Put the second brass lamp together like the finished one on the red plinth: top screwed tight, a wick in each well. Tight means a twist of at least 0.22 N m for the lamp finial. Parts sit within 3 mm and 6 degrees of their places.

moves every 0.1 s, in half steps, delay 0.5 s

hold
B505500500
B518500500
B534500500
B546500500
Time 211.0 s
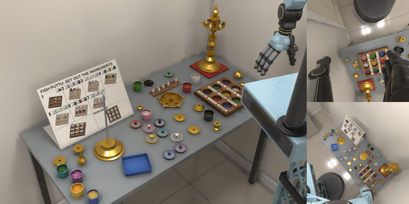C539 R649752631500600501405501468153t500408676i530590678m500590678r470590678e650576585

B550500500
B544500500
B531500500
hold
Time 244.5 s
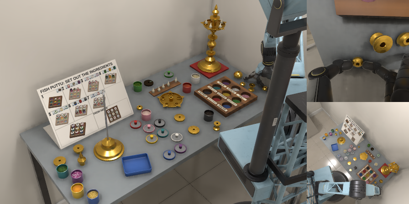C539 R658818674513599509441500581024t500475658i530621660m500522660r470620660e632653608

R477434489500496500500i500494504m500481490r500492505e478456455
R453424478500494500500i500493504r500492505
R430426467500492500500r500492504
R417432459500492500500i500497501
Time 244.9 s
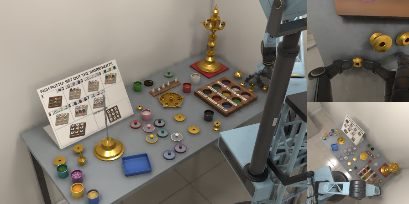C539 R658817674513599509441500581024t500475659i530612667m500521660r470611667e632651606

R413438454500492500500i500497501r500496502
R410444452498494500500i500497501r500497501
R408448450498496500500i500496502
R408452450498496500500i500496502
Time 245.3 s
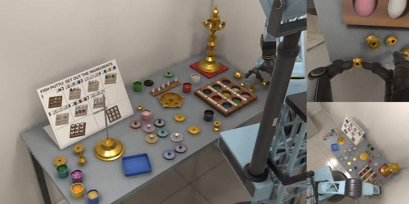C539 R651804671512599510438500579024t500475659i530603673m500521660r470602673e626641595

R408454448498496500500
R406456447498496500500
R404460445498496500500
R404462447
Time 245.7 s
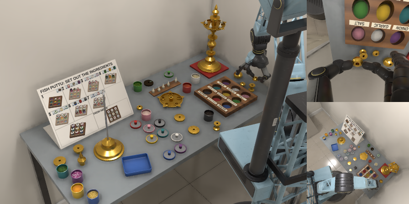C539 R631790660512599511434499575023t500475659i530598675m500521660r470595676e617632581

R404464445
R404464445498498502500
R405464443
R405466443500498500500
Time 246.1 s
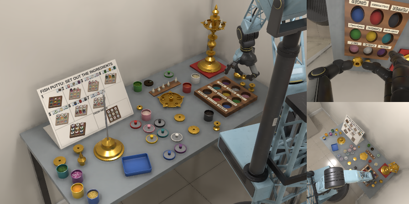C539 R614782651512599511432500574023t500475659i530595676m500521660r470595676e611625567

R405468443500498500500
R405470443
R404470445498498502500
R403470443
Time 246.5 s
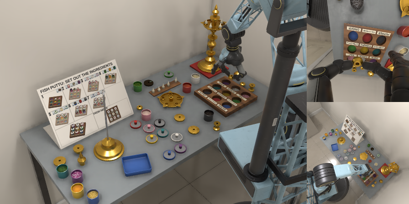C539 R594774640512599511431500572023t500475659i530595676m500521660r470595676e607621555

R403470443498498500500
R403470443
R404470445
R405470443498498500500
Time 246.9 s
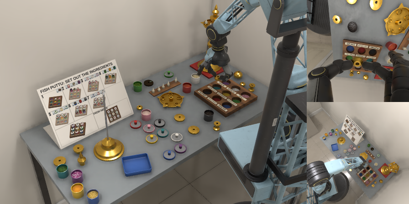C539 R575768628512599512430500572023t500475659i530595676m500521660r470595676e605619547

R405468443
R403468443500498502500
R404468445500498502500
R404470445
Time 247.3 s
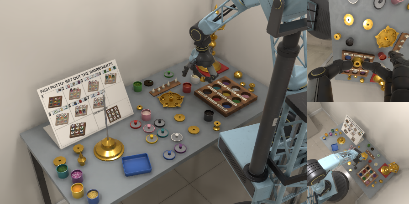C539 R552761615512599512430500571023t500475659i530595676m500521660r470595676e602618542

R404470445498496500500
R403470443
R405468443
R405468443500498500500
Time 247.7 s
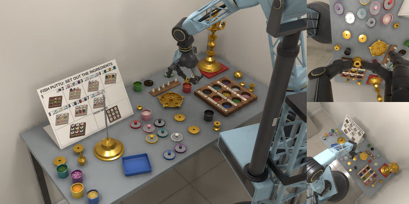C539 R535755605511599512429500570023t500475659i530595676m500521660r470595676e598619539

R404468445500496500500
R402466445e453516490
R402468447498498502500
R402468445498496502500
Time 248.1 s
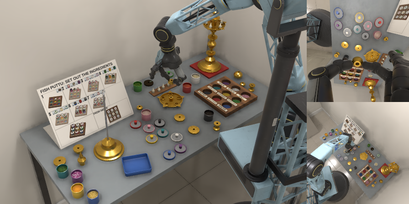C539 R512748592512599512428500569023t500475659i530595676m500521660r470595676e591621538

R404468447
R404466445500496500500
R404466445
R404468447500496502500
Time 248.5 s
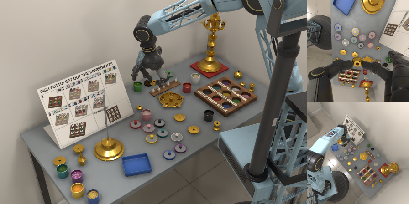C539 R495742583512599512427500568023t500475659i530595676m500521660r470595676e582624536

R406468447500496502500
R412468450
R419472455500496500500
R438478466
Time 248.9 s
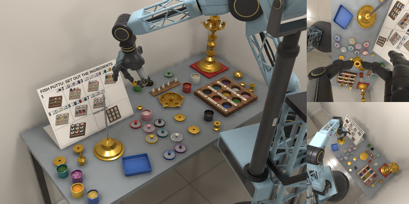C539 R472734570511599512425501566023t500475659i530595676m500521660r470595676e570629535

R459484476
R479492487
hold
R500500502
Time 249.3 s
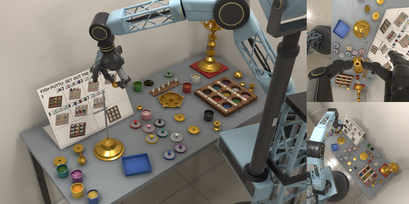C539 R456728561511599512424500565023t500475659i530595676m500521660r470595676e558637534

hold
hold
hold
R500512500498500502500t500514492i500499500m500482491
